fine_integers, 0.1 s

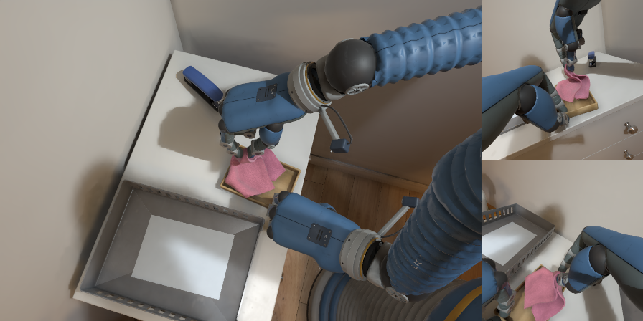R 690 283 104, -9 14 -99, 61 79 5, 0, tips 26 63 197, 31 89 199, 11 72 102, -18 69 91. L 538 252 31, 32 -4 -95, -72 -66 -21, 0, tips 26 -62 198, 30 -88 200, 11 -72 102, -19 -69 90. Camera 469 417 817, 27 -15 -95, -49 -87 0
69031,28305,10375,-9638,-28441,-1543,0,2585,6324,19656,3091,8867,19860,1122,7222,10152,-1847,6874,9055,53827,25183,3115,-27394,12391,-4720,0,2637,-6203,19760,3004,-8789,20003,1096,-7169,10160,-1858,-6886,9039

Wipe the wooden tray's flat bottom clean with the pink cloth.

66803,30372,7586,-9443,-28481,-1742,0,2804,7171,19400,3192,8098,19599,1121,7232,10155,-1845,6878,9048,53840,25165,3131,-27380,12391,-4724,0,2745,-7064,19499,3109,-8005,19799,1095,-7167,10140,-1856,-6891,9030
